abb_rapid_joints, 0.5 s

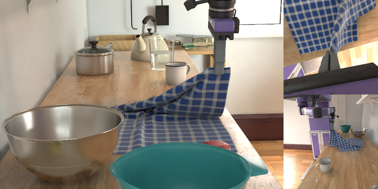R joints -43 85 -89 128 -95 103 81, 278 379 178, 17 0 -99, 99 0 17, 3. Torso joints 543. Camera -946 603 424, 97 -2 -25, -2 -100 -2
MoveAbsJ [-43.2,84.5,-89.5,127.9,-95.4,103.4,80.6], vmax, fine, tool0;
g_MoveTo 2.9;
Set_torso [543.4];

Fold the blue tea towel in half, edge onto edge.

MoveAbsJ [-67.4,82.2,-102.0,114.7,-100.6,106.6,93.9], vmax, fine, tool0;
g_MoveTo 5.9;
